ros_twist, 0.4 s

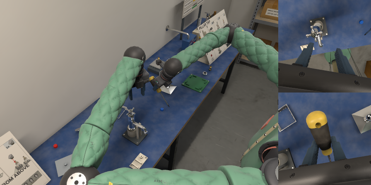R 706 -113 167, 45 -5 -89, -15 -99 -2, 30. L 684 100 285, -1 0 -100, -44 -90 0, 52. Base. Camera 232 652 965, 45 -57 -68, -80 -60 -3

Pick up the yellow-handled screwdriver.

right_twist: {linear: {x: -0.026, y: 0.031, z: 0.009}, angular: {x: 0.07, y: -0.32, z: 0.50}}
right_gripper: {position: 0.000}
left_twist: {linear: {x: 0.000, y: 0.000, z: 0.000}, angular: {x: 0.00, y: 0.00, z: 0.00}}
left_gripper: {position: 0.052}
cmd_vel: {linear: {x: 0.000, y: 0.000}, angular: {z: 0.000}}
